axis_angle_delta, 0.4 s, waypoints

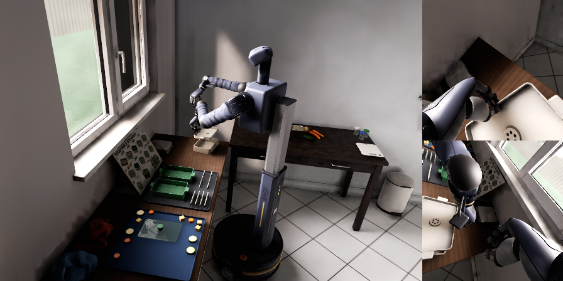R 681 -166 289, 0 0 -100, 22 98 0, 14, tips 15 32 125, 21 61 125, 4 61 126, -12 62 122, -28 63 109. L 580 -70 135, -35 -11 -93, -89 -28 37, 0, tips 16 -40 125, 24 -54 125, 6 -54 126, -9 -40 59, -20 -38 54. Base. Camera -734 1555 1119, 52 -72 -45, -79 -61 5

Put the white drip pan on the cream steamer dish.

right position: 0.0 0.0 0.0; gripper: 1.3; thumb: 0.0 0.0 0.0; index: 0.0 0.0 0.0; middle: 0.0 0.0 0.0; ring: 0.0 0.0 0.0; little: 0.0 0.0 0.0
left position: 0.1 -0.2 -1.2; rotation: -0.44 0.90 0.02 0.2; gripper: 0.0; thumb: 0.4 -3.0 -1.4; index: -0.3 1.3 -0.6; middle: -0.1 1.2 -0.6; ring: 0.0 0.0 0.0; little: 0.1 0.0 0.0
base: 0.0 0.0 0.0
